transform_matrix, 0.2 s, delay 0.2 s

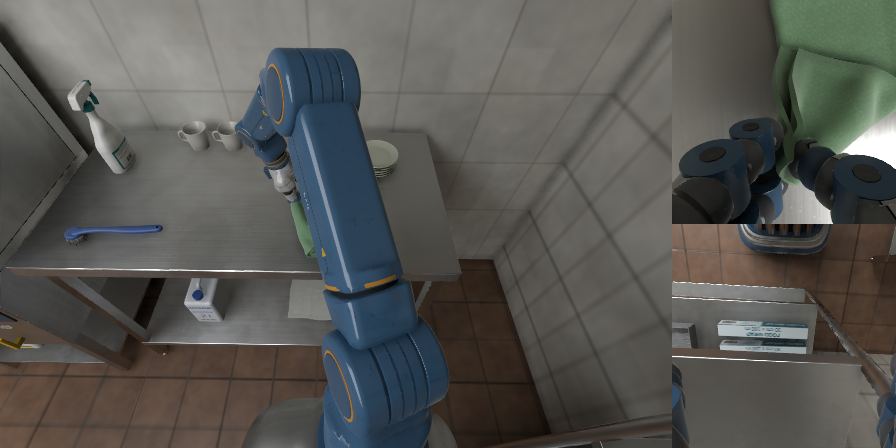R 379 11 1101, 0 0 -100, 0 100 0, 115, tips 0 -72 116, 15 70 117, -15 70 117. L -133 662 1024, 27 11 -96, 2 -99 -10, 0, tips 0 13 117, 16 -9 120, -17 -8 120. Camera -21 75 1633, -1 62 -79, 100 1 0
right matrix: -1.000 0.001 -0.001 0.379 0.001 1.000 0.000 0.011 0.001 0.000 -1.000 1.101; gripper: 0.115; thumb: 0.000 -0.072 0.116; index: 0.015 0.070 0.117; middle: -0.015 0.070 0.117
left matrix: 0.963 0.019 0.269 -0.133 -0.010 -0.994 0.106 0.662 0.269 -0.105 -0.957 1.024; gripper: 0.000; thumb: 0.000 0.013 0.117; index: 0.016 -0.009 0.120; middle: -0.017 -0.008 0.120

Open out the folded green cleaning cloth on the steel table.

right matrix: -1.000 0.001 0.000 0.379 0.001 1.000 0.000 0.011 0.000 0.000 -1.000 1.100
left matrix: 0.946 0.025 0.322 -0.174 -0.023 -0.989 0.147 0.664 0.322 -0.147 -0.935 1.014; thumb: 0.000 0.006 0.113; index: 0.015 -0.005 0.118; middle: -0.015 -0.004 0.118
